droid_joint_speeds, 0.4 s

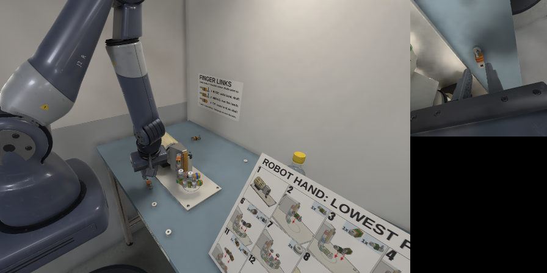R joints 3 46 125 73 21 24, 339 62 60, 6 34 -94, -99 16 -1, 27. Torso joints 577. Base. Camera 121 -472 500, 60 66 -46, 75 -66 3

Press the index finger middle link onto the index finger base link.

[-0.04, 0.11, -0.01, 0.30, -0.03, -0.28, 0.76, 0.000, 0.000, 0.000, 0.000]
